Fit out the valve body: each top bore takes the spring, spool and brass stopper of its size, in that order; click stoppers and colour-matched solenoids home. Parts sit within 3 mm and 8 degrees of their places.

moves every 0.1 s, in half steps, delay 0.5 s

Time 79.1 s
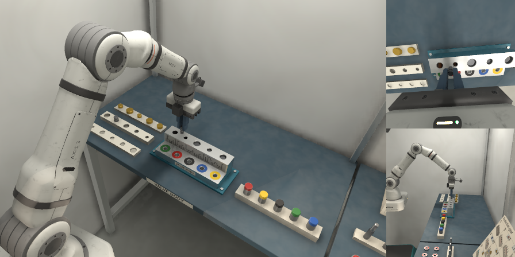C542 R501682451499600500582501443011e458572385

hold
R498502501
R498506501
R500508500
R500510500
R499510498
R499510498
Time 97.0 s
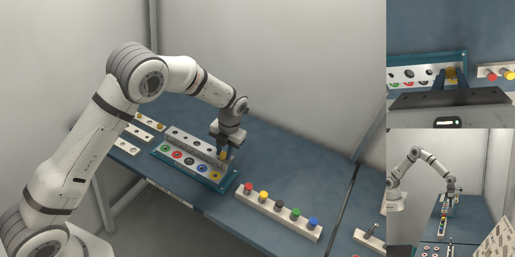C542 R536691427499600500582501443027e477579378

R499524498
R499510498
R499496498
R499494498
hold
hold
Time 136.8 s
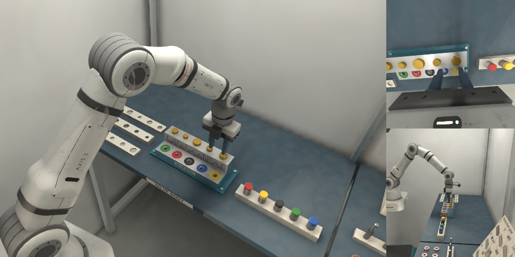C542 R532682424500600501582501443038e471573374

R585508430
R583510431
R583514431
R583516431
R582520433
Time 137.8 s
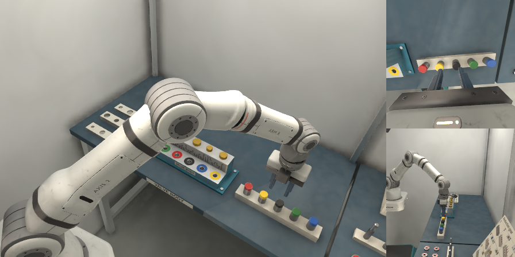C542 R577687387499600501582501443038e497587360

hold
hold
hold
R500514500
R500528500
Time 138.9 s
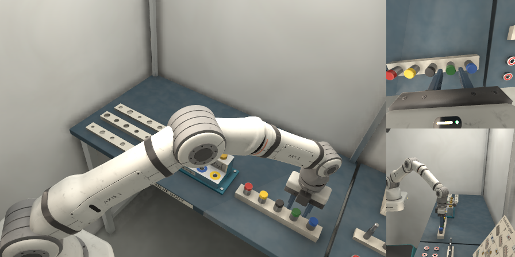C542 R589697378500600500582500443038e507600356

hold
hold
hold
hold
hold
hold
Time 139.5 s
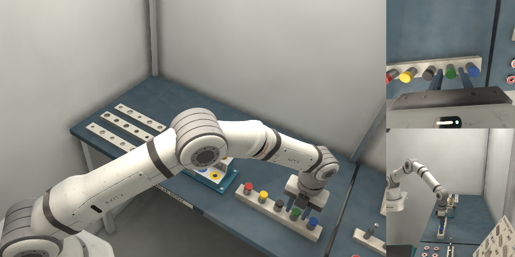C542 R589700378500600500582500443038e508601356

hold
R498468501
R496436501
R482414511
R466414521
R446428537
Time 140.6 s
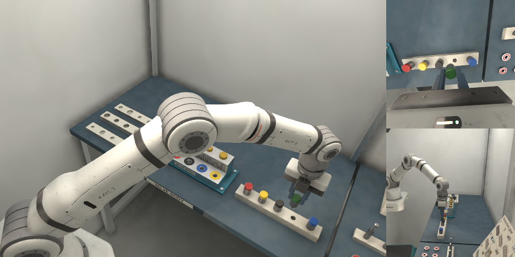C542 R584683381500600500582500443025e502592356

R411496556
R411500556
R411502556
R414504558
R414506558
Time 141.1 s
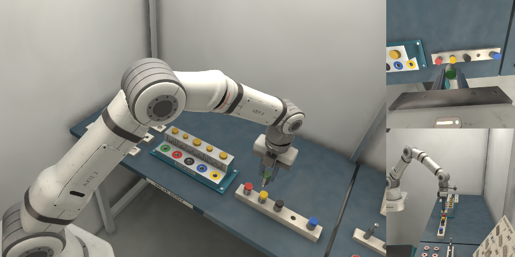C542 R562676395500600500582499443025e487578360

R413510556
R413510556502500501500
R413512556
R413514556
R413516556
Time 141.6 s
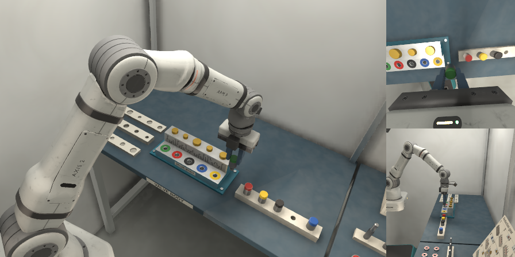C542 R539677411500600499582499443025e474570365

R413518556
R415518555
R415522555
R417524553
R426524548
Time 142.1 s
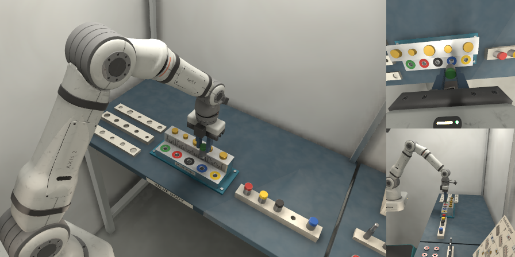C542 R516680426500600500582500443025e463567371

R436522539
R456520528
R474518517
R487510507
hold
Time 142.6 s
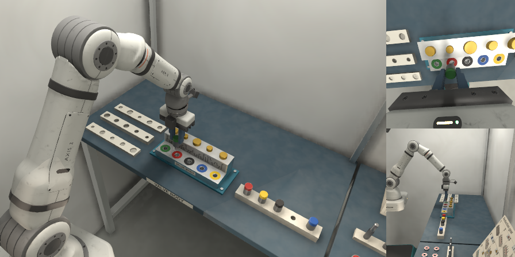C542 R493686440500600500582500443025e455568379

hold
hold
hold
R501502498
R501506498
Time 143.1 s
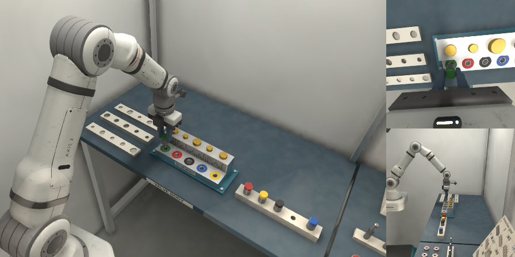C542 R485691446500600500582500443025e452570385

R501508498
R502508499
R500508500
R500508500
R499508498
R499510498
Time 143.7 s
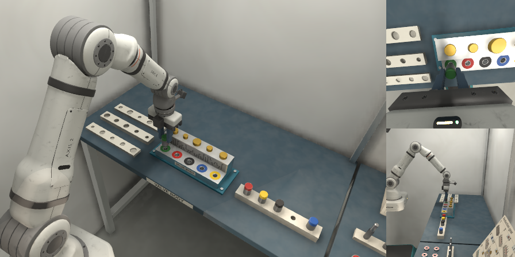C542 R485691446500600500582500443025e452570385

R500510500
R500508500
R500508500
R500506500
R500504500
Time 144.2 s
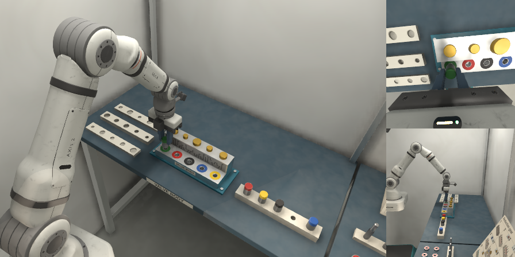C542 R485694445500600500582500443025e453571386

hold
hold
hold
R500512500
R500524500
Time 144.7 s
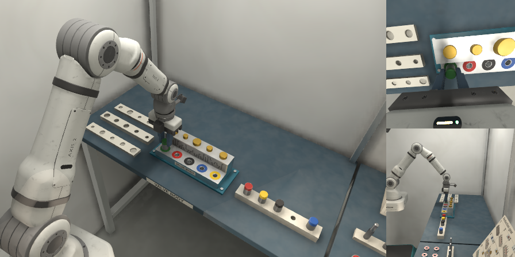C542 R485696446500600500582500443025e453572387

R500522500
hold
R501508498
R501494498
R501492498
hold
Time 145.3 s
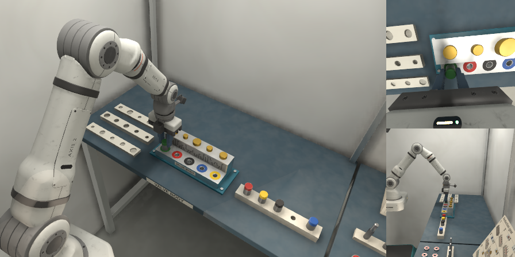C542 R485697446500600500582500443025e454573388

hold
R501494498
R501498498500500500510
R501498498500500500509
hold
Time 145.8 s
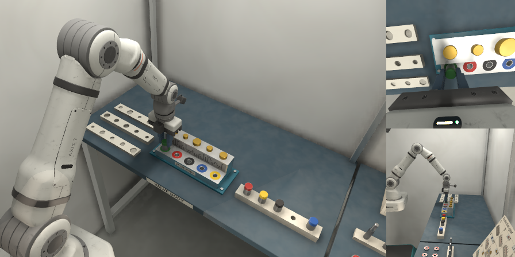C542 R485697446500600500582500443025e453572387

R500500500
hold
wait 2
R500474500
R505448497
R532446479
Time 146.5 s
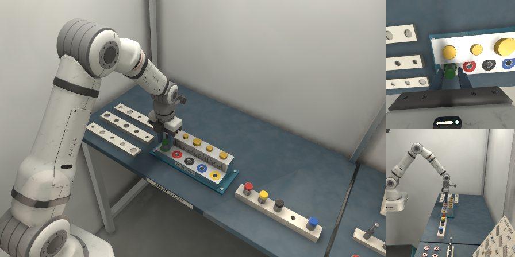C542 R485697445500600500582500443034e454572387

R562464459500500500504
R580480450
R583488447
R585494447
R585498445
R585500445
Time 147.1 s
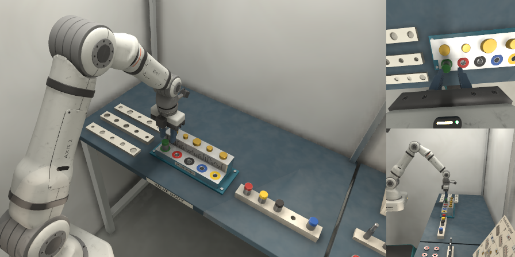C542 R490688443500600501582500443034e453569383

R585500445
R585502447
R587504446
R585506447
R585508445
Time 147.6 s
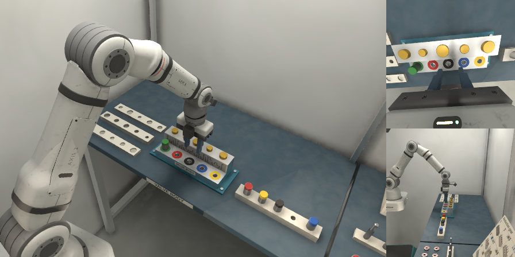C542 R512686428500600501582501443038e462568375

R585510447
R581514448
R573518454
R560522462498500499500
R541524475
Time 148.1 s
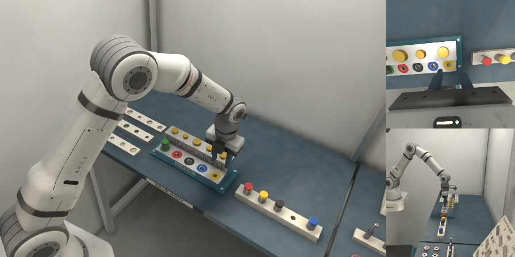C542 R535687414499600501582501443038e473572370

R523522486
R509512494
R501504498
hold
R500500500
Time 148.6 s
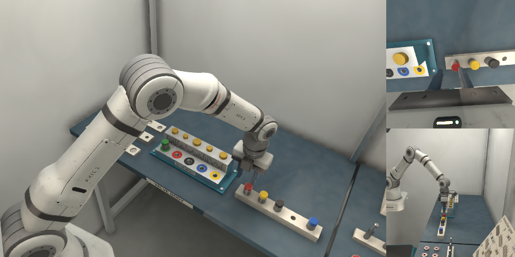C542 R554692402500600500582500443038e485579366

R500502500
R500516500
R500528500
R500530500
R500520500
R498510501
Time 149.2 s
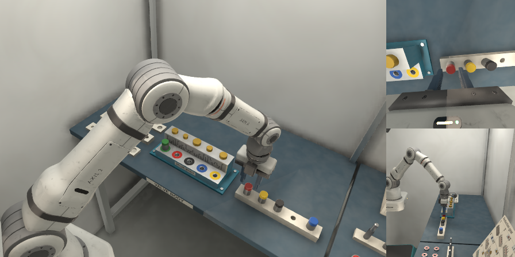C542 R555694401500600500582500443038e488581366

hold
R500500500
R500500500500500500462
hold
hold
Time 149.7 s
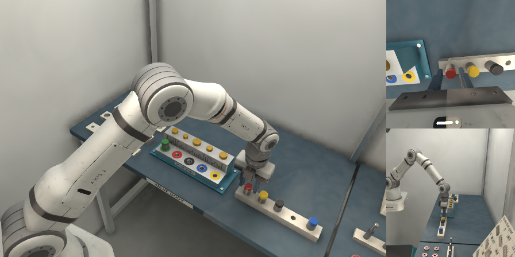C542 R555700401500600500582500443038e490584367

hold
hold
hold
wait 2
R499468498
R494438502
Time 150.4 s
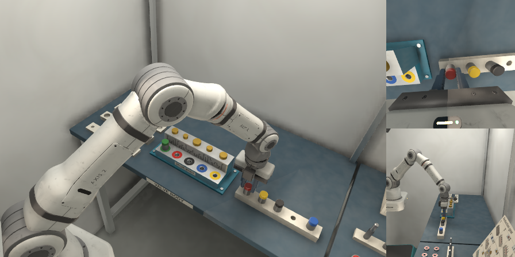C542 R555700401500600500582500443026e490584367

R464434522
R433452542
R413470556
R406482560
R404490560
R404494560
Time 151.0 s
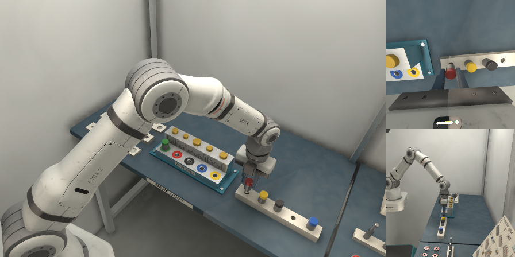C542 R554692401500600500582500443025e488581366

R404498558
R404498558
R404502560
R406506560502500501500
R415510553
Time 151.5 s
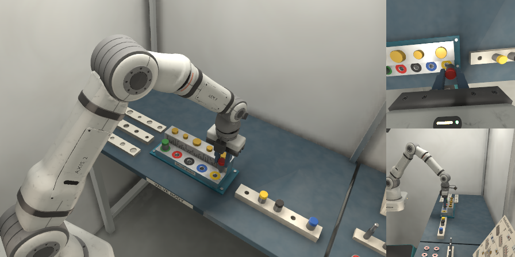C542 R531686416500600499582499443025e473572370

R429512543
R450514530
R470516518
R487510507
hold
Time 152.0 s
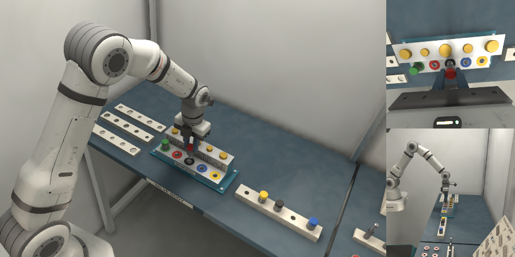C542 R506687432500600500582500443025e461569376

R500498500
hold
hold
R500502500
R500506500
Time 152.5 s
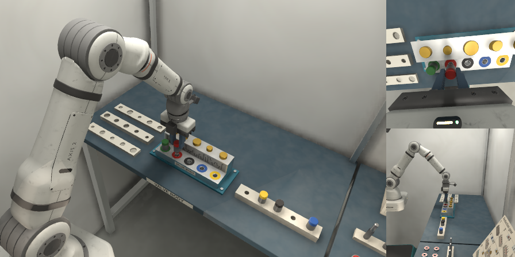C542 R496691438500600500582500443025e457569381

R500508500
R500508500
R500508500
R500510500
R500510500
R500508500
R500508500
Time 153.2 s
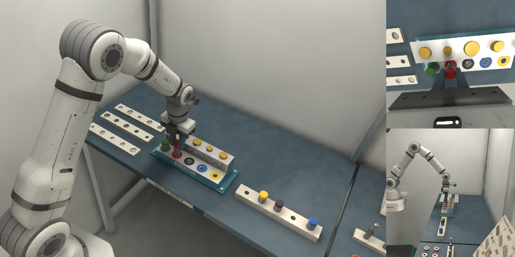C542 R496692438500600500582500443025e457570381

R500508500
R500508500
R500508500
hold
hold
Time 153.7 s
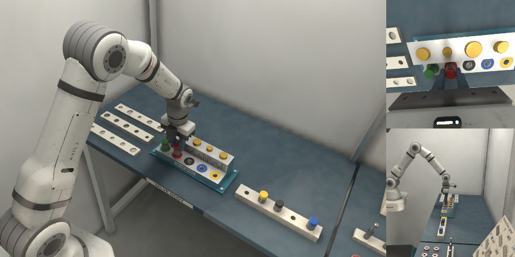C542 R496695438500600500582500443025e458571383

hold
R500512500
R500524500
R500524500
R500520500
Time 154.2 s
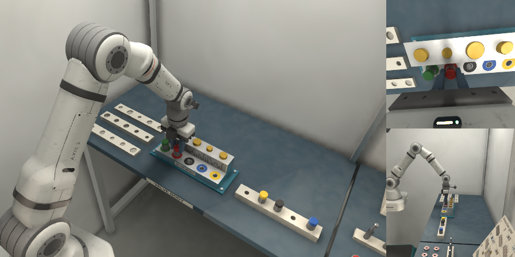C542 R496697438500600500582500443025e459572384

R500508500
R500496500
R500492500
hold
hold
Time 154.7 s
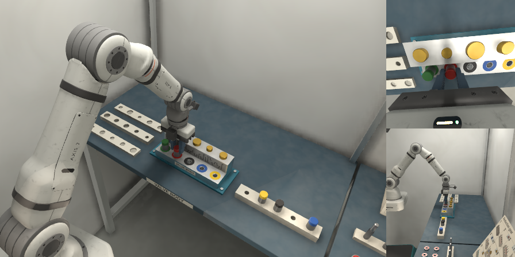C542 R496697438500600501582500443025e459572384

R500494500
R500498500500500500510
R500498500500500500509
hold
hold
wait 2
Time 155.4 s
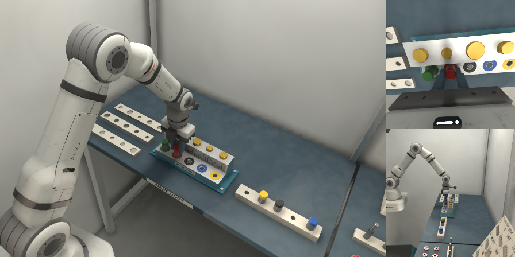C542 R496697438500600500582500443025e459572384

R500474500
R505450497
R531448477
R563464457498500501504
R583480447
R587490444
R586494442
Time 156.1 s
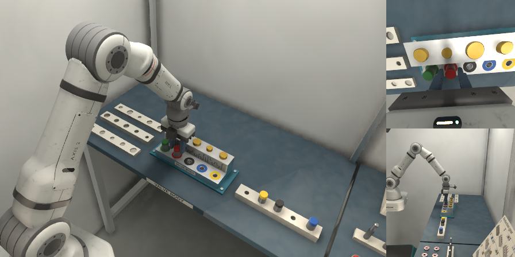C542 R496695438500600500582500443034e458571383

R589496444
R589498444
R587498444
R586500442
R586502442
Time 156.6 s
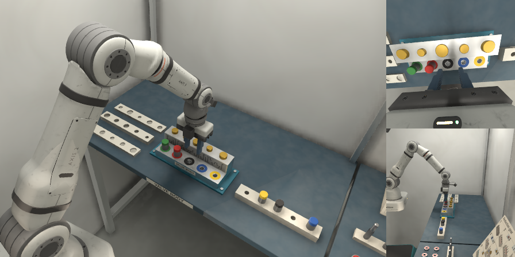C542 R512686428499600500582500443038e463569375

R587504444
R587506444
R587506444
R587508444
R587512444
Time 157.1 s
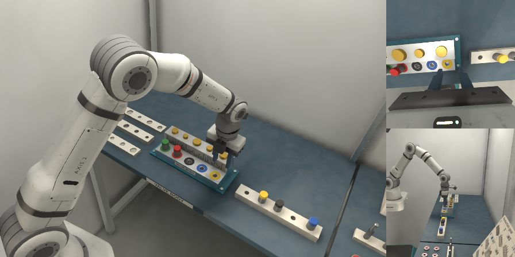C542 R535686413499600500582501443038e474572369

R585514445
R576518451
R562520459
R542522472
R525520485
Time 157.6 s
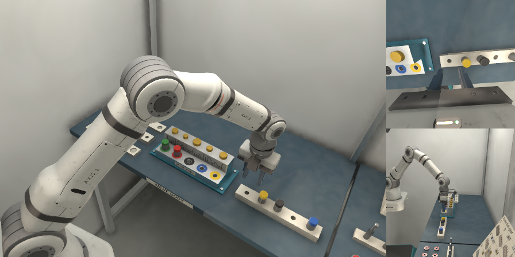C542 R558687398499600500582501443038e487580363

R511514495
hold
hold
hold
hold
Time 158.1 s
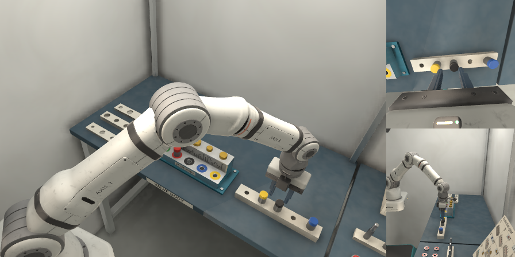C542 R576693386499600500582501443038e499590359

R498514501
R498526501
R500528500
R500520500
R500512500
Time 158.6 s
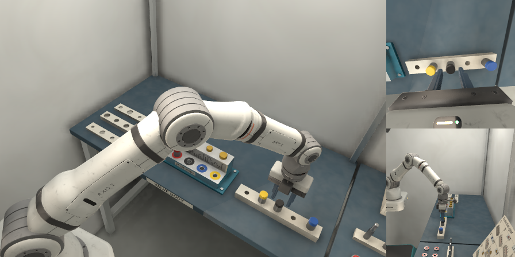C542 R578694385500600500582500443038e500591359

hold
hold
R500498500500500500462
hold
hold
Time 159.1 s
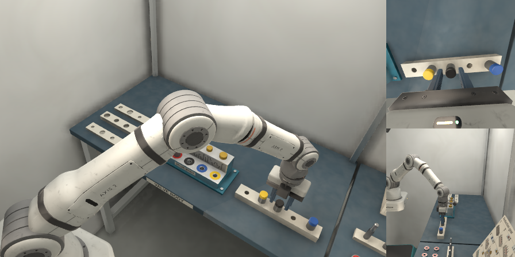C542 R578700386500600500582500443038e502593359

hold
hold
hold
hold
hold
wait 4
